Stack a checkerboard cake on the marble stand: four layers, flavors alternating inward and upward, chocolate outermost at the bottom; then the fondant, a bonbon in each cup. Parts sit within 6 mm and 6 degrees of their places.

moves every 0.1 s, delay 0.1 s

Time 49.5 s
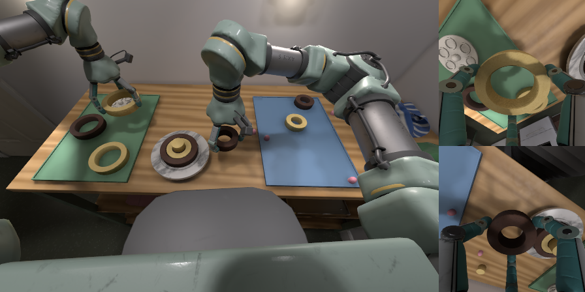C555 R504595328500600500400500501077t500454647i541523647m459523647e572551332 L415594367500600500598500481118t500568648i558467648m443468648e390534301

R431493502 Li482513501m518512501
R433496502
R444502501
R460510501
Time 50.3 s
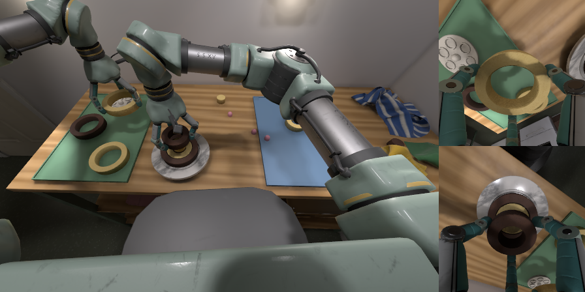C555 R470596330500600500400500501077t500454647i541523647m459523647e539550331 L416594367500600500598500481118t500568648i558467648m443468648e391534301

hold
hold
hold
hold
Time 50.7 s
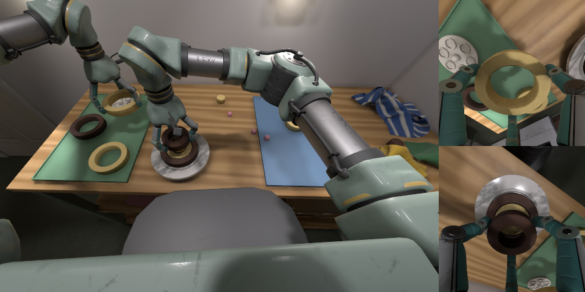C555 R470598330500600500400500501077t500454647i541523647m459523647e539551331 L415594367500600500598500481118t500568648i558467648m443468648e391534301

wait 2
R502498499 L502498499
R503498499 L503497499
hold
Li483514501m518512501
L502498498
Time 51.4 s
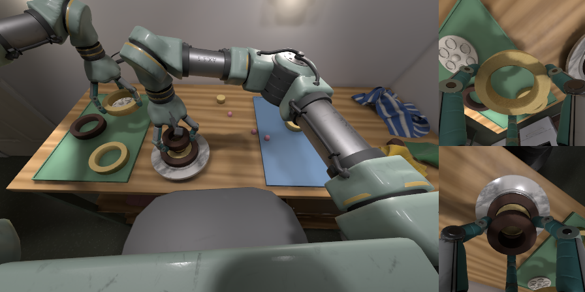C555 R470598330500600500400500501077t500454647i541523647m459523647e539551331 L416593368500600500598500481118t500568648i559467648m443468648e391534301

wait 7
R501499498 Lm516512501
R501501498
R501503497t500506499m510496499
R501504498
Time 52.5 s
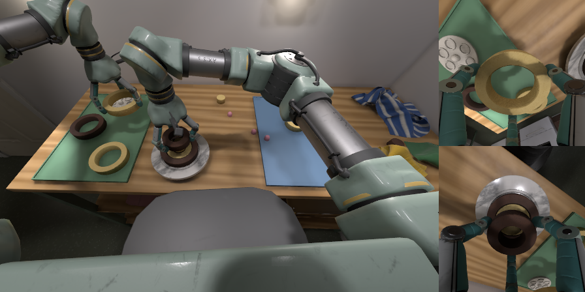C555 R470598329500600500400500501077t500454647i541523647m459523647e539551331 L416594367500600500598500481118t500569647i559468648m443469648e391534301

R501505498
R501505499
R502506499
R502506499
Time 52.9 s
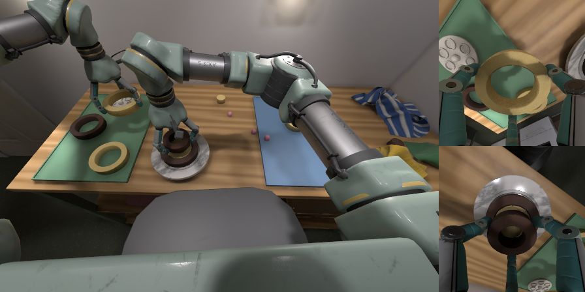C555 R470600329500600500400500501077t500454647i541523647m459523647e540553331 L416594367500600500598500481118t500569647i559468648m443469648e391534301

R502506499
R501505499
R500505499
R500505499
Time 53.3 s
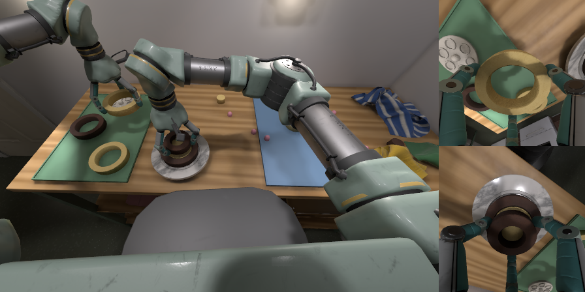C555 R470603329500600500400500501077t500454647i541523647m459523647e540554331 L416594367500600500598500481118t500569647i559468648m443469648e391534301

R500505499
R500505499
R500506499
R501506499
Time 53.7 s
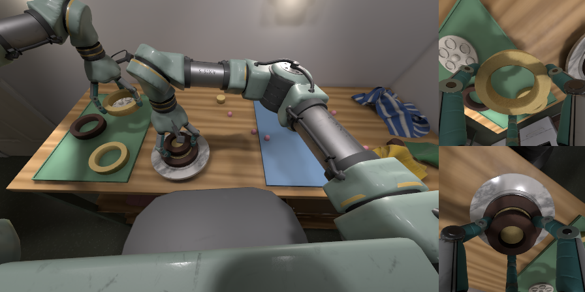C555 R470605329500600500400500501077t500454647i541523647m459523647e539556331 L416594367500600500598500481118t500569647i559468648m443469648e391534301

R501506499
R502504499 Lm516513501
hold
R501498499
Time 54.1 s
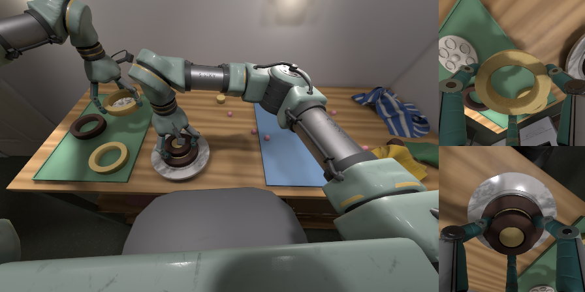C555 R470607330500600500400500501077t500454646i541523647m459524647e540557331 L416593367500600500598500481118t500569647i559468648m442469648e391534301

R501498499
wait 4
Rt500503499i494498499m506497499
Rt500501500i499499500m501499500
R502498499t500499500i501501500m499501500
R502496499t500498500i502501500m498501500
R501490499t500497500i503502500m497502500 Li484513501m516512501
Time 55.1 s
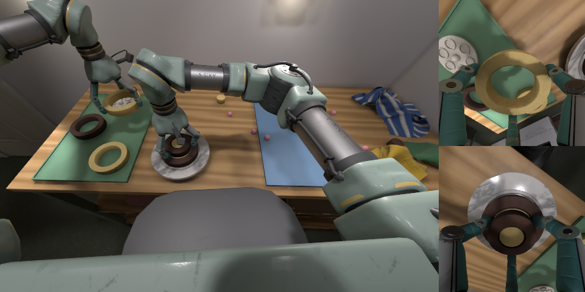C555 R470606329500600500400500501079t500453646i542524647m458524647e540557331 L416594367500600500598500481118t500569647i559468648m442469648e391534301

R502481499t500494500i504503500m496503500 L502498498
R511470500500498500500t500490500i507504500m493504500 L506497495
R525464502500496500500t500492500 L512497490
R544467502500493500500 L523496482
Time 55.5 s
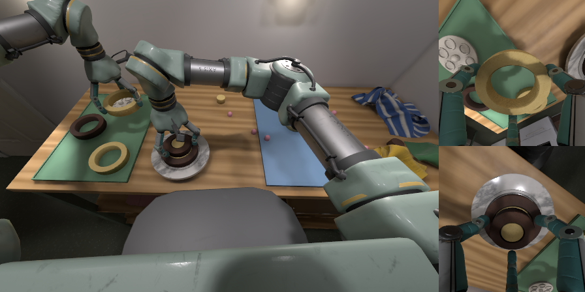C555 R472600330500600500400500500094t500445647i547527647m453527647e542551332 L417593367500600500598500481118t500569647i559468648m442469648e391534301

R559477502500492500500m498501500 L535496475
R569489502500492500500 L545496468
R572497502500491500500 L552496464
R572502503500491500500 L554496461
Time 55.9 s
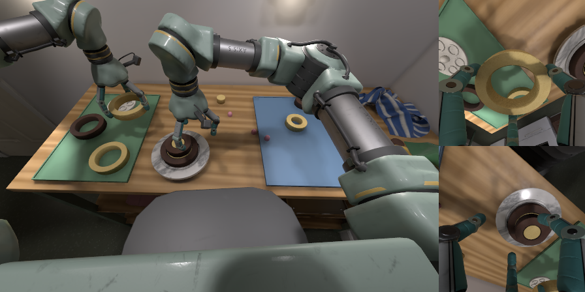C555 R487593331500600500400500493099t500442646i550529647m450529647e556547333 L426593361500600500598500481118t500569647i559468648m442469648e390533300

R572503504500490499500 L555496460
R572504505499490499500 L555496459
R573503506500490499500 L555495459
R573503505499490499500 L555495460
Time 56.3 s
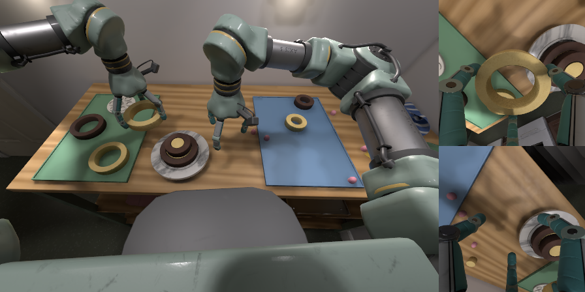C555 R510594333500600501402500482099t500442646i550529647m450529647e579548331 L443592348500600500598500481118t500569647i559468648m442469648e391533301

R572503505500490500500 L554496461
R571503504500489500500 L550500463
R571503503500489500500 L543504466
R572503503500488499500 L530511475
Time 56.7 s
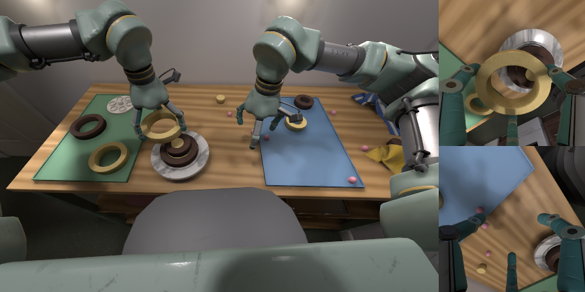C555 R537596336499600500405499469099t500442646i550529647m450529647e607547319 L463591335500600500598500481118t500569647i559468648m442469648e399533308

R573503502500488499500 L518515485
R574504503500488499500 L507515493
R574504503500489499500 L502511496
R573504503500489499500
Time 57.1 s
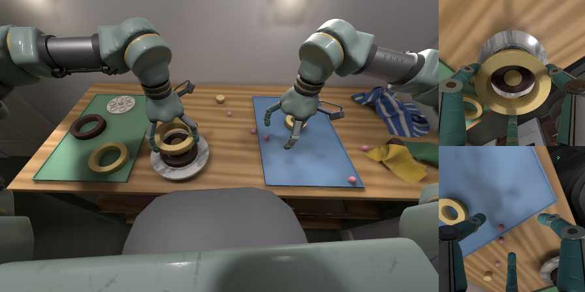C555 R558597337500600500410500457099t500442646i550529647m450529647e621546308 L469596330500600500598500481118t500569647i559469648m442469648e401535311

R571503503500489500500 L499501499
R570503504500488500500
R571503505501488500500
R572504505501488499500
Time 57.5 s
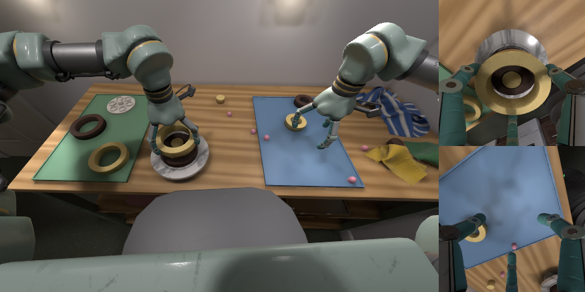C555 R582599339499600500416499446099t500442646i550529647m450529647e634547292 L469597330500600500598500481118t500569647i559469648m442469648e401536311

R572505504501488499500
R570505504500489499500
R569505504500489499500
R568504504500489499500
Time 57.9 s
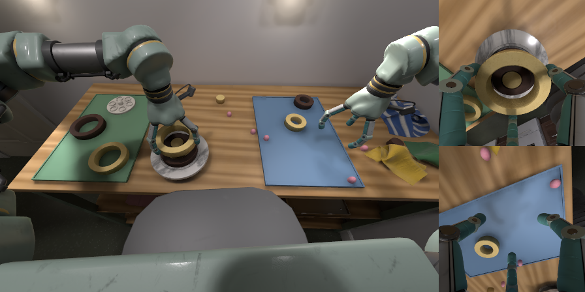C555 R608601342499600500425499434099t500442646i550529647m450529647e642548278 L469597330500600500598500481118t500569647i559469648m442469648e401537311

R568504504500489499500
R569505504500489499500
R570505505501490499500
R571505505501490499500
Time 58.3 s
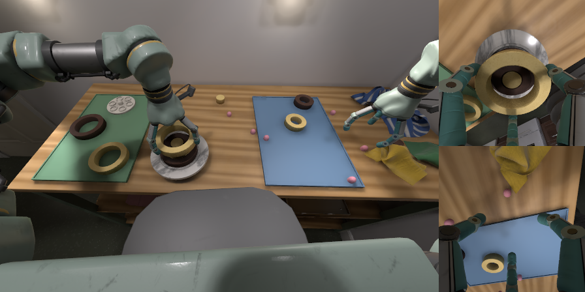C555 R628603343499600500432499427099t500442646i550529647m450529647e643548275 L469597330500600500598500481118t500569647i559469648m442469648e401537311

R571504504501491499500
R571506503500491499500
R568509503500491499500
R559514503500492499500
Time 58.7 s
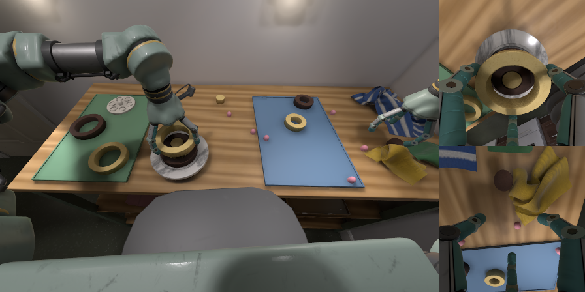C555 R652605346499600500440500420099t500442646i550529647m450529647e643549275 L469597330500600500598500481118t500569647i559469648m442469648e401537311

R548518503501493499500
R531519502501495499500 Lt499484502i485513501m515513501
R518516501
R507510499
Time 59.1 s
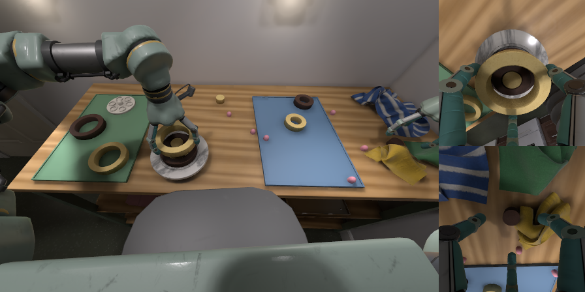C555 R671612347499600500448500415099t500442646i550529647m450529647e639551284 L469597330500600500598500481118t500569647i559469648m442470648e401537311

hold
hold
Lt499482502i484513501m516512501
hold
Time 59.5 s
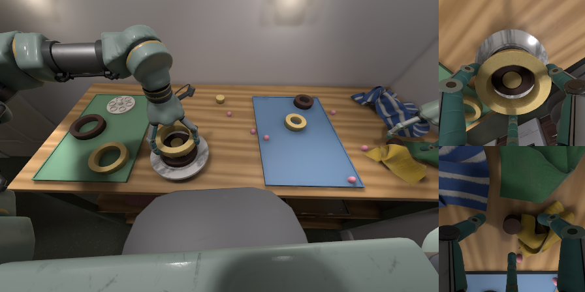C555 R672614347500600500448500414099t500442646i550529647m450529647e639552284 L469597330500600500598500481118t500569647i559469648m442470648e401537311

hold
R499498499
hold
L498499499
L497499499
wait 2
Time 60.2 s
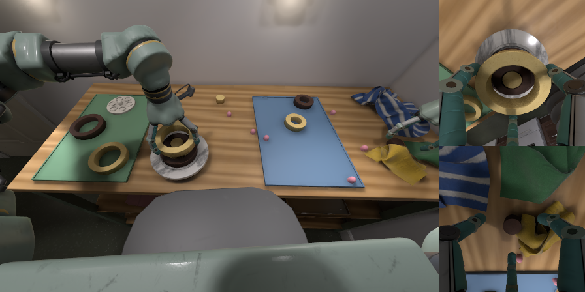C555 R672614347500600500448500415099t500442646i550529647m450529647e639552284 L468597330500600500598500481118t500569648i559469648m442470648e400537311

hold
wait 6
Rt500508500i494497500m506497500
R499500498t500513500i490494500m510494500
R499501498i490494500m510494500
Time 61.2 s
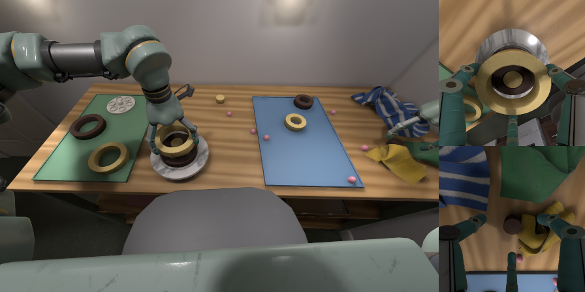C555 R672614347500600500448500415093t500446647i547527647m453528647e639552284 L468597330500600500598500481118t500569648i559469648m442470648e400537311

R499502498t500508500i490494500m510494500
R498502499t500511500i490494500m510494500
R498502499t500505499i494497499m506496499
R498502499t500501500i499499500m501499500
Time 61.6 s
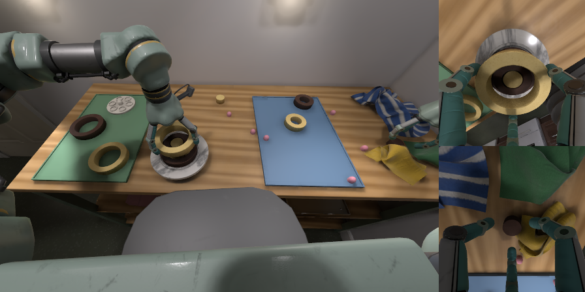C555 R672616347500600500448500415065t500460647i535520647m465520647e639552284 L468597330500600500598500481118t500569648i559469648m442470648e400537311

R498502499t500502500i497499500m503499500
R498502498t500512498i486492496m514492496
R499502498t500504500i497498500m503498500
R499502498t500508498i489494497m511494497
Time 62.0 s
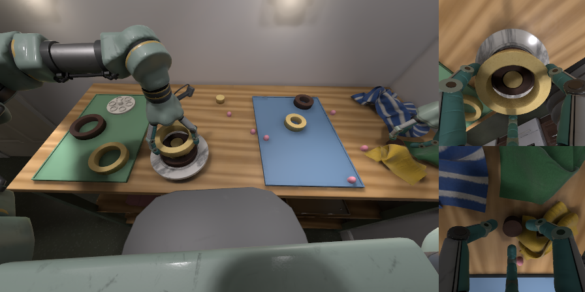C555 R672617347500600500448500414048t500467645i527516645m473516645e639553284 L468597330500600500598500481118t500569648i559469648m442470648e400537310

R500502498t500496501i505503502m495503502
R499502499t500497501
R499502499
R498502499 L499500498
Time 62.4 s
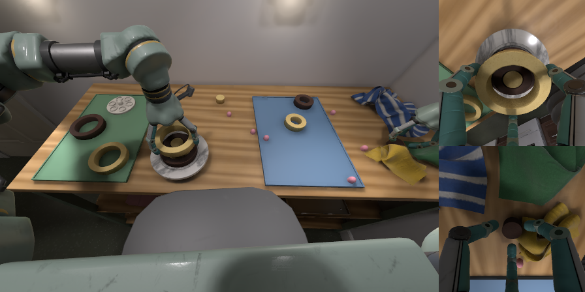C555 R672618347500600500448500414054t500465646i530517646m470517646e639553284 L468597330500600500598500481118t500569648i559469648m442470648e400537311

R498502499 L499502498
R498502498 L498504498
L498505498
R499502498 L498505498
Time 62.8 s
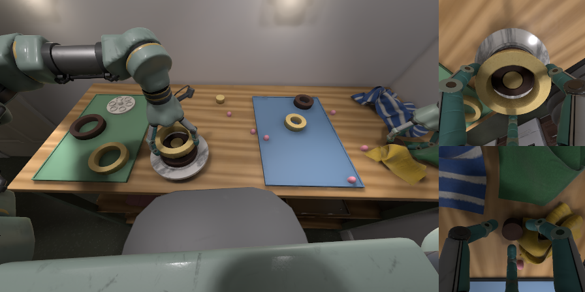C555 R672620347500600500448500414055t500464646i531518647m469518647e639554284 L468599330500600500598500481118t500569648i559469648m442470648e400537311

R499502499 L499505498
R499503499 L499505499
R499502499 L499506499
R499502498 L499506499
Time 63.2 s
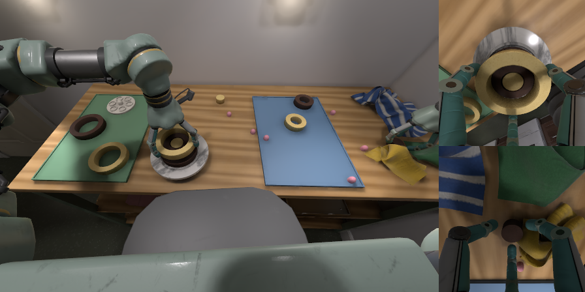C555 R672621347500600500448500414055t500464646i531518647m469518647e639554285 L468601330500600500598500481118t500569648i559469648m442470648e400538311

R499502498 L499506498
R498502498 L499505498
R498502498 L498505498
R498502499 L498505499
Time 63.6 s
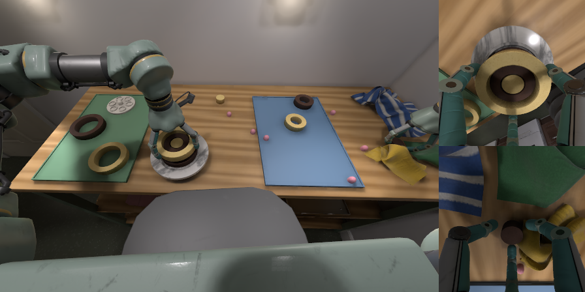C555 R672622347500600500448500415055t500464646i531518647m469518647e639555285 L468603329500600500598500481118t500569648i559469648m442470648e400540311

R498502499 L498506499
L499506499
R498500499 L499506499
L500505499
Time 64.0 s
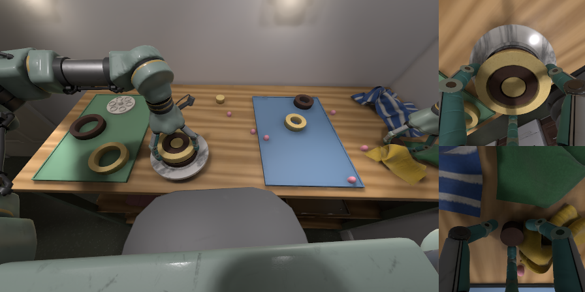C555 R672623347500600500448500415055t500464646i531518647m469518647e638555285 L468605329500600500598500481118t500569648i559469648m442470648e400541311

hold
L499499499
hold
hold
L499499499
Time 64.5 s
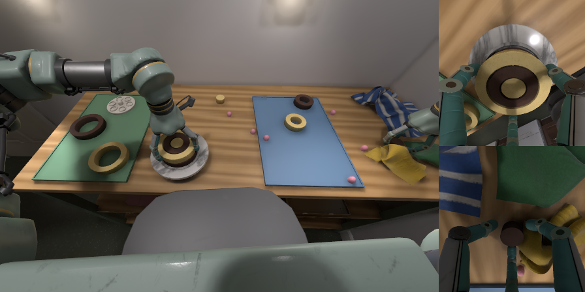C555 R672624347500600500448500415055t500464646i531518647m469518647e638556285 L468606330500600500598500481118t500569648i559469648m442470648e400542311

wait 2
Rt500502500i498499500m502499500 L499498498t499485502i487512501m514511501
Rt500511500i491494500m509494500 Lt500494501i494505501m506504501
Rt500504499i495497499m505497499 Lt500501500i501500500m499500500
Rt500512496i484491494m516491494 L500497499t500502500i501499500m498499500
Rt500504500i496498500m504498500 L500490499t500503500i502498500m497499500
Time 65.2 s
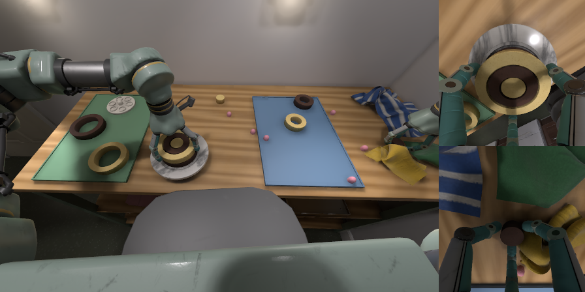C555 R672624347500600500448500415041t500471646i525514646m475514646e638556285 L468606329500600500598500481121t500571647i560468648m441469648e400542311

Rt500508498i491495497m510495497 L499481499t500503500i503498500m497498500
Rt500517494i479488490m521488490 L493467502t500510499i509494500m491494500
R499497498t500525488i469482481m531482481 L483457505t500507500i508493500m491493499
R499490498t500523489i472484483m528484483 L466460512t500507499i506494499m493494498
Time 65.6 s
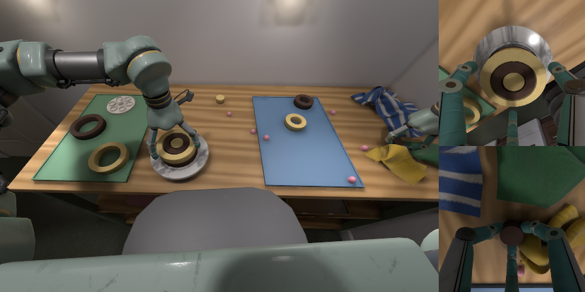C555 R672624347500600500448500415034t500475646i522512646m478512646e638556285 L466597330500600500598500481141t500580647i569462648m432463648e398536309

R499481498t500521491i474485485m526485485 L450472516t500502500m497496499
R498468499t500519492i476486487m524486487 L438489520
R498461498t500518492i477487487m523487487 L433500522
R498463498i478487488m522487488 L432509523
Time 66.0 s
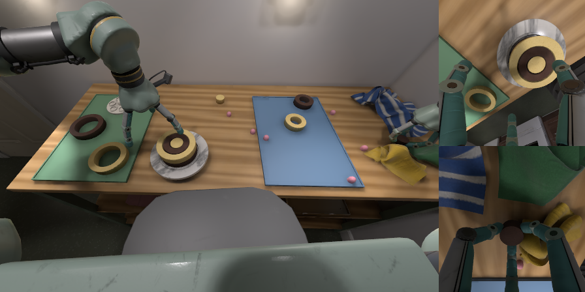C555 R672616347500600501448501414034t500475646i522512646m478512646e639552284 L448591336500600500598499481142t500582647i571460647m429459647e388532300

R499472498t500517493i478488489m522488489 L432513523
R499484498i479488489m521488489 L433514523
Rt500516493 L433514523
Ri479488490 L432514523
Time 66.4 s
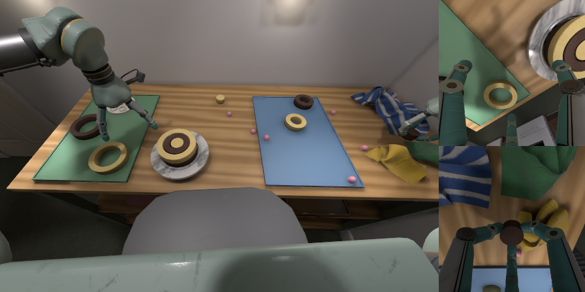C555 R672609347500600501448501415034t500475646i522512646m478512646e639550284 L429595343501600499598499481142t500582647i571459647m429459647e381535293

L431514522
Rt500516494i480489490m520488490 L432515521
L433515520
R499498499 L434515521
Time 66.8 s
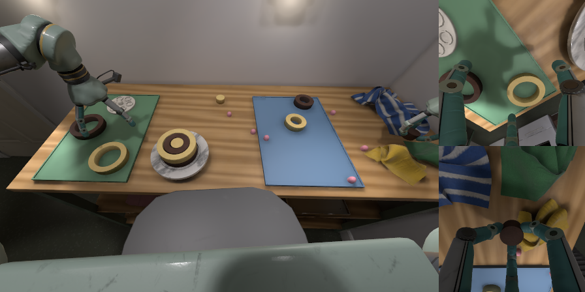C555 R672609347500600500448500415034t500475646i522512646m478512646e639549284 L404601351501600499598499481142t500582647i571459647m429459647e376538287

Rt500515494m519489490 L434514522
Ri481489491m519489491 L434515522
Rt500514494m518490491 L436517522
Ri482490491 L443517519
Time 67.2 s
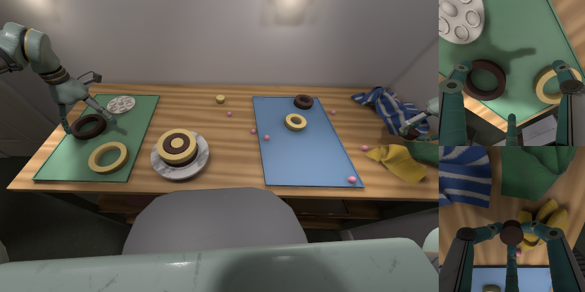C555 R672609347500600500448500414034t500475646i522512646m478512646e639549284 L385605358501600499598499481142t500582647i571459647m429459647e376540288

L453516516
Rm517490492 L467514511
L479512507
hold
